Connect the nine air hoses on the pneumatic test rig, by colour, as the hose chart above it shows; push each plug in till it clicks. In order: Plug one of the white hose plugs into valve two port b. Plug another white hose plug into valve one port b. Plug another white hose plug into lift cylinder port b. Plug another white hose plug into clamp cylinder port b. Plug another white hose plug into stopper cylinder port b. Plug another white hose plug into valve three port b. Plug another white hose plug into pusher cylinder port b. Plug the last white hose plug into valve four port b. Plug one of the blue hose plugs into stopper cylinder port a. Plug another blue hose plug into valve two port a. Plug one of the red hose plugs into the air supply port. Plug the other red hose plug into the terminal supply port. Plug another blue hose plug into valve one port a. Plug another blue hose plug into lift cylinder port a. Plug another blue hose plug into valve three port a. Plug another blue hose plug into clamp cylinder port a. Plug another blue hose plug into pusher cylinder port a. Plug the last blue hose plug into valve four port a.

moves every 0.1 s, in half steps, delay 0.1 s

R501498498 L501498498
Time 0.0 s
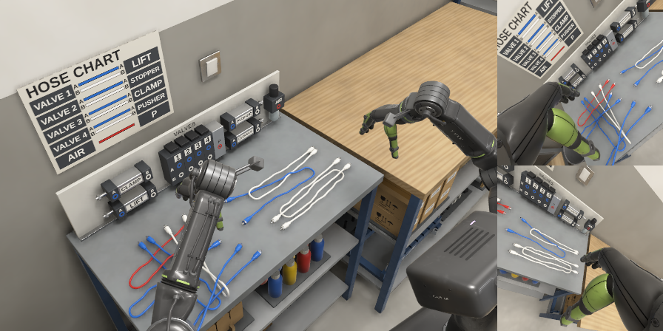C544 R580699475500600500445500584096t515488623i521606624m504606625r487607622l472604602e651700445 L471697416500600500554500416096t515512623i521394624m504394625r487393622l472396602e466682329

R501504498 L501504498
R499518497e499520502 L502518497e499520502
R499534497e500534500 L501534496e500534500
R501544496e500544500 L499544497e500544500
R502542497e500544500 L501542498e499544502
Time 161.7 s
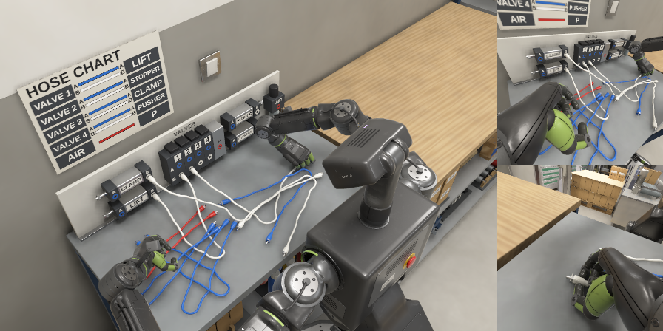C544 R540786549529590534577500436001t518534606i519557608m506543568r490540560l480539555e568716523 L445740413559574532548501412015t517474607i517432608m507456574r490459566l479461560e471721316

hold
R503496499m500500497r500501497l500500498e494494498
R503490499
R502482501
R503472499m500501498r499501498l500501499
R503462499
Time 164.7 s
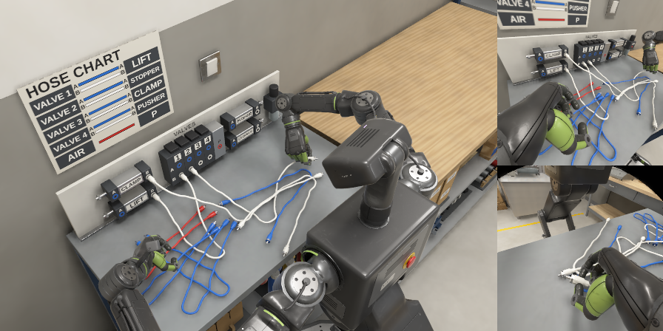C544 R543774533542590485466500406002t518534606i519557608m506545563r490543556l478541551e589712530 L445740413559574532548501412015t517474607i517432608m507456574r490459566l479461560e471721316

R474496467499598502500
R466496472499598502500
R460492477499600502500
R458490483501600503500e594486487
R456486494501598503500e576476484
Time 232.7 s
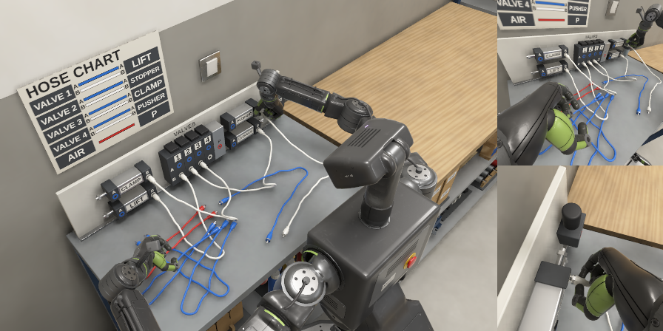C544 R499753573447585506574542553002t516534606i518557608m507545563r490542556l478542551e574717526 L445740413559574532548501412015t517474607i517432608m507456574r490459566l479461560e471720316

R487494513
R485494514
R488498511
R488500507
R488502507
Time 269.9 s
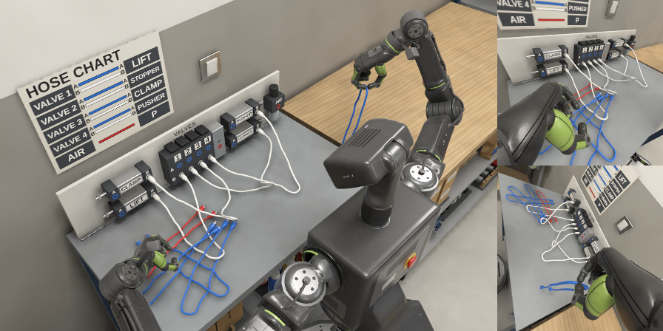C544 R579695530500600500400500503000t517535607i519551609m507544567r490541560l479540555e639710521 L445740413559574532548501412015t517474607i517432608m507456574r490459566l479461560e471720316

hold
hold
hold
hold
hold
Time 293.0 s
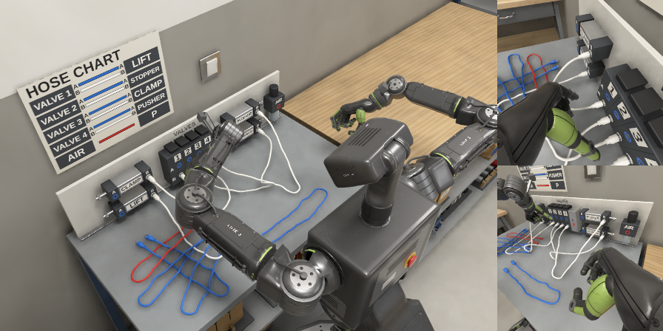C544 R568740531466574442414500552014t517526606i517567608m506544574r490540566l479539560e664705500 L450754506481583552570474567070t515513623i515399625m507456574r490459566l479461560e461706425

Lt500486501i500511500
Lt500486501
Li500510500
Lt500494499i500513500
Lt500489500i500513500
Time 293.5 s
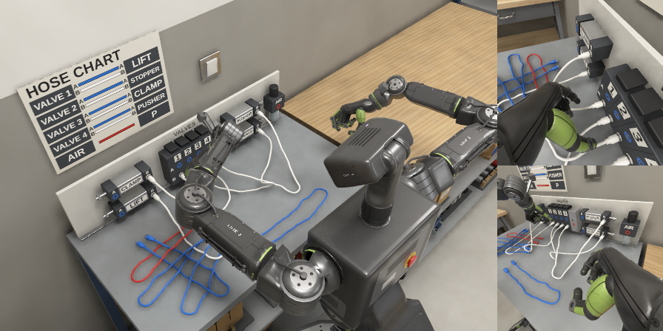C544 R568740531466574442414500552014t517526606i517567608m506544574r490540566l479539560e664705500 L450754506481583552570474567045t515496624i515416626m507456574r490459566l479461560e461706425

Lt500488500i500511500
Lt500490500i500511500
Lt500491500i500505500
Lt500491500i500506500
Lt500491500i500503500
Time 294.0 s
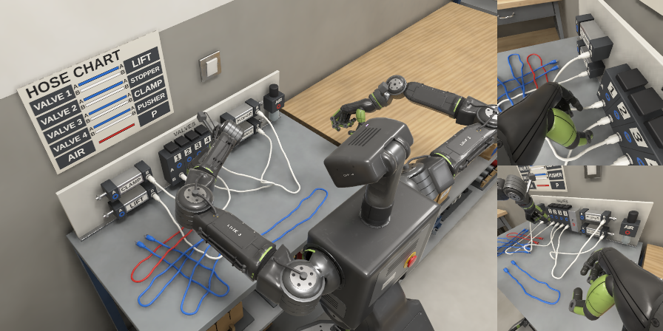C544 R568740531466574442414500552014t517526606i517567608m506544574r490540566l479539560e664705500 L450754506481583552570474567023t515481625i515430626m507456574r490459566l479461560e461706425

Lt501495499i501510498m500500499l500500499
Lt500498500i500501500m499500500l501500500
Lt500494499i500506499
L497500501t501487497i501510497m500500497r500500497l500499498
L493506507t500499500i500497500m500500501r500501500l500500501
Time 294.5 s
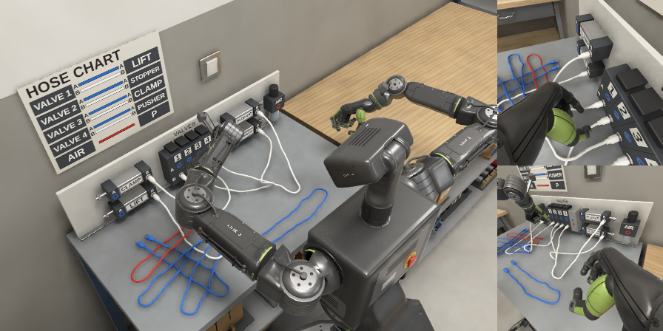C544 R568740531466574442414500552014t517526606i517567608m506544574r490540566l479539560e664705500 L449755507481583552570474567008t515471624i516439624m506456573r490459565l479461559e461706425

L487516515i499493501m500500501l500500501
L483526525r500500502
L485530526i499497501
L490528522500500500500
L491528516
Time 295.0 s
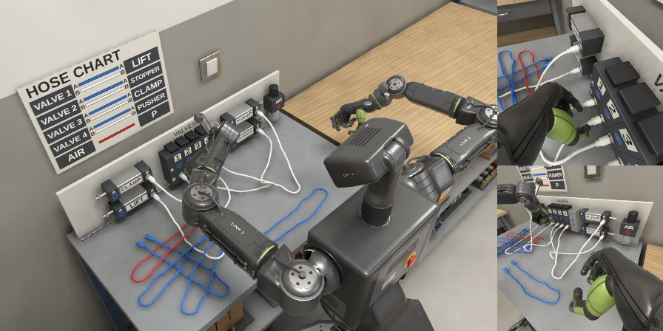C544 R568740531466574442414500552014t517526606i517567608m506544574r490540566l479539560e664705500 L446762513482584552570474567015t515474624i515432625m506456574r490460566l479461560e465711431

L493526514
L495524511
L496518509
L497510505
hold
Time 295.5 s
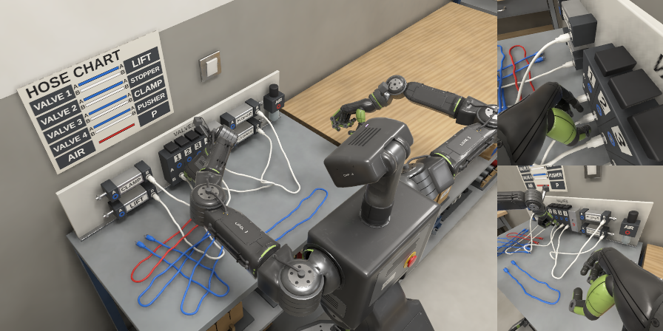C544 R568740531466574442414500552014t517526606i517567608m506544574r490540566l479539560e664705500 L444768517482584552570474567014t515474624i515433626m506456574r490460566l479461560e468715434

hold
Lt500495500i500505500
hold
Lt500495500i500506500
Lt500496500i501506500
Lt500496500i501506500
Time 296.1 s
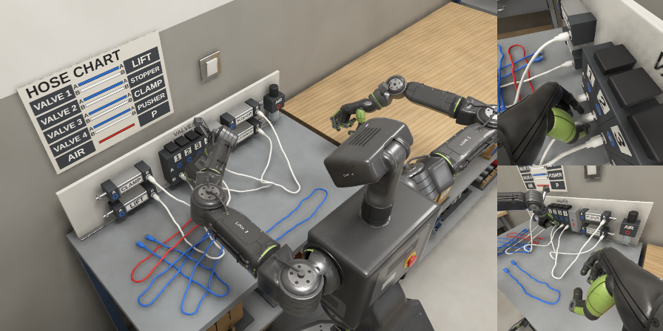C544 R568740531466574442414500552014t517526606i517567608m506544574r490540566l479539560e664705500 L444768517481584552570474567007t515469624i515438626m506456574r490460566l479461560e468715434

Lt500496500i501506500
Lt500497499i501505498
Lt501485495i502517493m500500498r500500498l500500498
Lt503474489i505527487m500500497r500500497
Lt504469485i506530484l501500497
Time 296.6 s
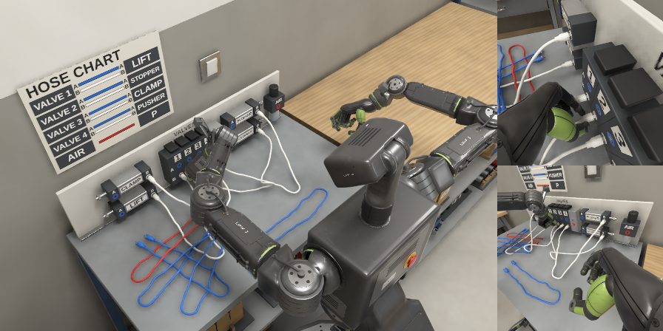C544 R568740531466574442414500552014t517526606i517567608m506544574r490540566l479539560e664705500 L444768517481584552570474567002t515467624i516443625m506456574r490460565l479461559e468715434

Lt504469486m500500497r500500497
L499498502i506529485m500500497r500500497l501499497
L494498505m500500497
L488498511m500500497r500500497l500500498
L483498515i506530484m500500497r500500497l500500498
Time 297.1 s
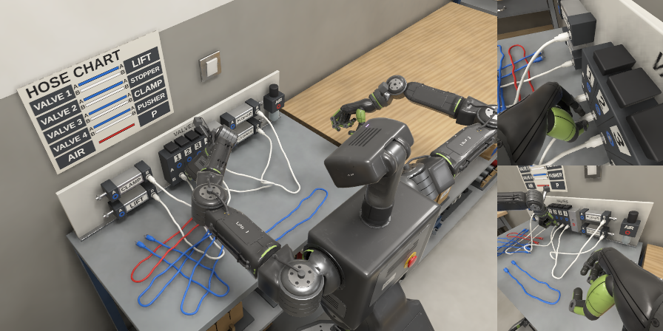C544 R568740531465574442414500552014t517526606i517567608m506544574r490540566l479539560e664705500 L444768517482584551570474567000t514464623i516443625m506456569r490460561l479460555e469715435

hold
Lt508477491i505524488m500500498
L494504505t504491498i502510497m500500501r500500501
L500504500t501501500i500499500l500500501
L502504497t501503500i500497500e497492498
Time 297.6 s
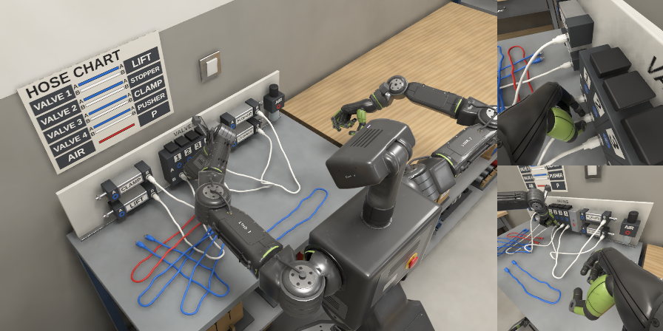C544 R568740531465574443414500552014t517526606i517567608m506544574r490540566l479539560e664706500 L443767518481584551570474567000t511465623i516443625m506456567r491460559l479460553e469715435

L503502495t500505500i499495500
L507494490t502509501i499490500m500500502r500500502l500500502
L507482483t504509501i499489500l501501503
L509466472t503505501i499493500m500500502
L513458467t502501500i500498500m500500502r500500502l500501503
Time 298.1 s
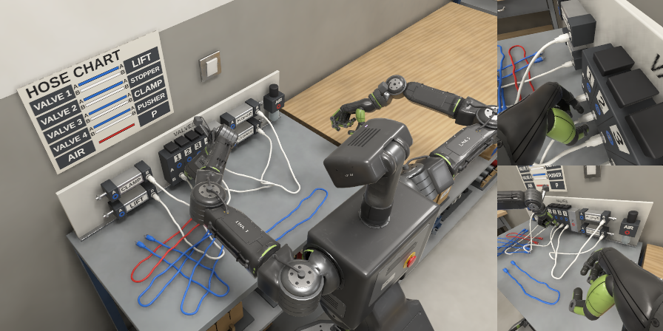C544 R568740531465574442414500552014t517526606i517567608m506544574r490540566l479539560e664706500 L445765516481584552570474567015t514474624i515432625m506456570r491460561l479461556e466712432

L510464471i500501500m500500502
L507474478m500500502r499500502
L505486489m500500502r499500502l500500501
Lm500500502r500500502
Lr500500502
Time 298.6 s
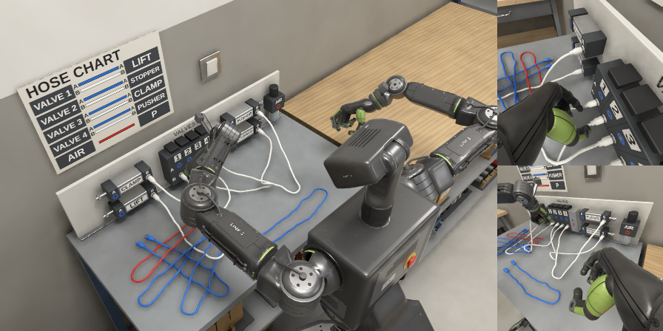C544 R568740531465574442414500552014t517526606i517567608m506544574r490540566l479539560e664706500 L447759511481583552570474567015t514474624i515431625m506456572r490460564l478461559e463709428

Lm500500502
L501496496
L505492489
L510484478
L520478468
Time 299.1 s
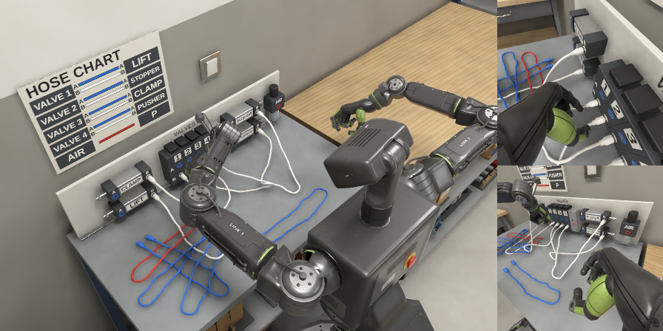C544 R568740531466574442414500552014t517526606i517567608m506544574r490540566l479539560e664706500 L448757509481584552570474567015t514474624i515432625m506456574r490460566l478461559e462708427

L525474459
L523476463
L516480472
L509490484
hold
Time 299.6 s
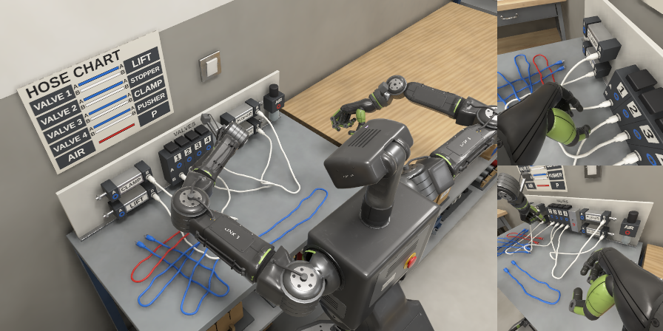C544 R568740531465574442414500552014t517526606i517567608m506544574r490540566l479539560e664706500 L453752501481583552570474567015t514474624i515432625m506456574r490460566l478461559e459705422

hold
hold
hold
hold
R492500490501502498500 L500488493500504500500
R482502480 L499476487500506500500e495480489
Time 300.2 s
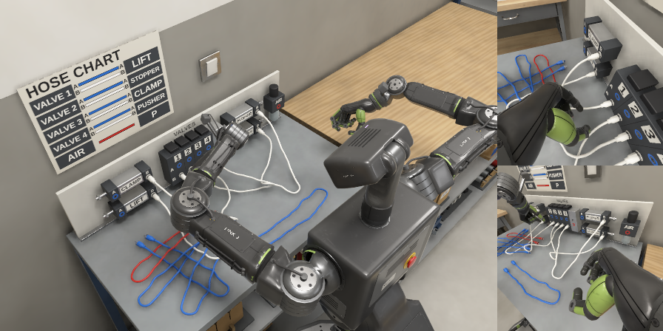C544 R568740531466574443415501552014t517526606i517567608m506544574r490540566l479539560e664706500 L454751501482584552571474566015t514474624i515432625m506456574r490460566l478461559e458705421

R462508464504504498500 L495458472501514503500t501496499i500505499m500500499r500500499
R441514448507508497500 L492446456501524506500t501501500i499500500m499500500r500500501
R423520435508510496500 L489456434501536506500t501497499i501504499m500500499r500499500
R415524430506510495500 L486472418503546507500t501493499i501506499m500500497r500499498l501499498
R408528429506510495500 L485494402503556509500t500491498i501508498r500500497l501499497
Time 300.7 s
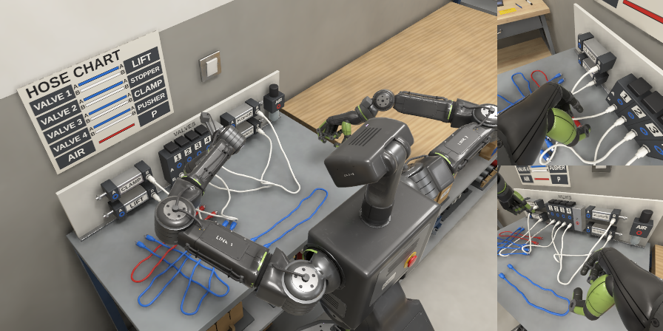C544 R551746517465578449418501557014t517526606i517567608m506544574r490540566l479539560e660709505 L452741487493582556587477544010t516471623i516436624m506456573r490459565l478461559e450699402

R406528436508510496500 L484510392505562511500t500493499m500500497r500500497e461520335
R405528444508512496500 L486512389506564509500t499506502i499494502m500500502r500500502l500500502e479530318
R402530452508512496500 L488502387506566509500i499492502r500500502l500500502e503538308
R401532454508512496500 L486494386507566507500e530540307
R403530450508512496500 L485488388508564506500m500500502r500500501l500500501
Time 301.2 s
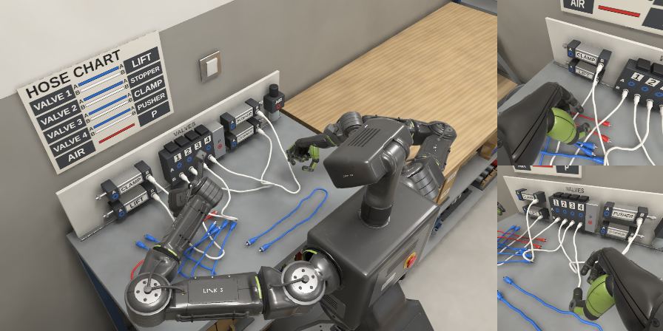C544 R525755502464583457424501565014t517526606i517567608m506544574r490540566l479539560e632740521 L449743458520580557598485485013t515472624i515433625m506456573r490460565l479461559e447708352

R417530448508510496500 L485486395510560507500
R434530445506508495500 L485490405510556507500
R447528439506508495500 L488490412509554504500
R455526435506508495500 L488492414509552501500
R459526428506508495500e402528484 L487494416509552501500
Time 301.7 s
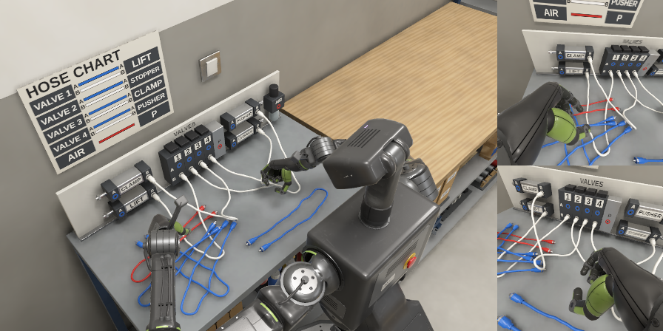C544 R506763486465587464430501571014t517526606i517567608m506544575r490540566l479539560e601754522 L446740431545576547578493437014t515473625i515432625m506456575r490460566l479461559e465717321

R462532418506508495500e397530473 L487494416511552502500
R465536410505510496500e397534459 L491494421511550502500
R477538414505508496500 L496496442506538502500
R490536423503506495500 L499496466504524501500
R500526447 L502498487500512500500
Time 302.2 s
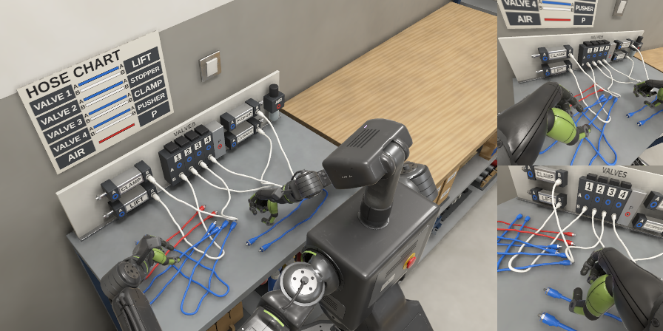C544 R498773463467590471435501576014t517526606i517567608m506544575r490540566l479539560e577763511 L444740413559574533549500413014t515473625i515432625m506456575r490460566l479461559e471719316

R504514469
R506506487500500500500 L503498502500502500500
hold
hold
R501500498
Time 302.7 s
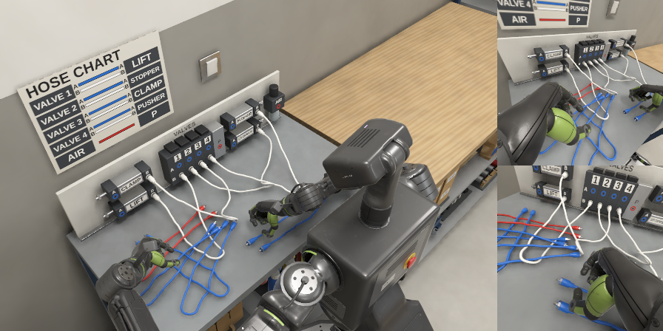C544 R499775459467590471436501577014t517526606i517567608m506544575r490540566l479539560e574765508 L444740413559574532548500412014t515473625i515432625m506456575r490460566l479461559e470719316

hold
R502498501 L506498502
L507498505
hold
hold
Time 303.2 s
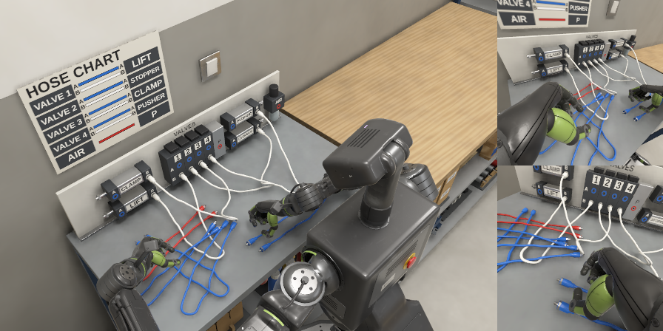C544 R499775459467590471436501576014t517526606i517567608m506544575r490540566l479539560e574765508 L444740413559574532548500412014t515473625i515432625m506456575r490460566l479461559e470719316

hold
R495506497497500498500 L503496499
R487518494493500493500
R478530490486500488500
R472538488483500486500
R480536491485500490500
